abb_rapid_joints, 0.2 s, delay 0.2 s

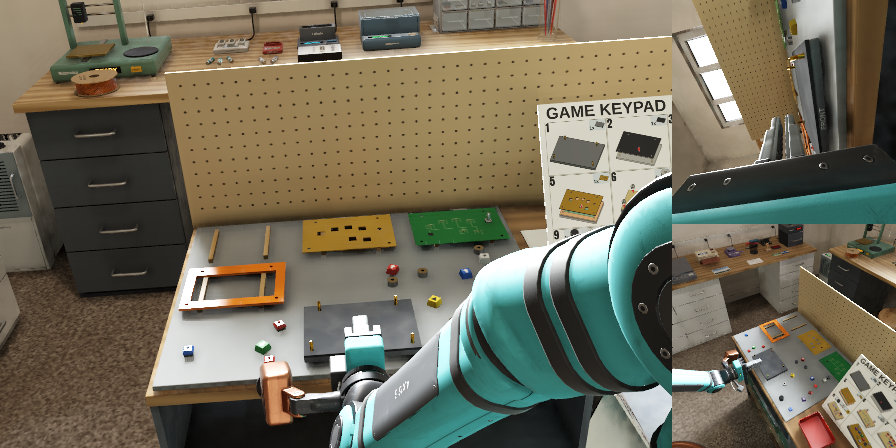R joints -6 2 143 -145 57 70, 686 -40 804, 92 -39 -4, -4 1 -100, 6. Base. Camera -30 287 1412, 81 -34 -49, -42 -91 -6
MoveAbsJ [-6.4,1.6,142.6,-144.6,57.4,70.1], vmax, fine, tool0;
g_MoveTo 6.0;
Set_base [0.0,0.0,0.0];

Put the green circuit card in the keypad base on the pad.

MoveAbsJ [-6.0,-6.1,134.1,-120.8,32.3,44.7], vmax, fine, tool0;
g_MoveTo 13.8;
Set_base [-0.2,0.0,0.0];
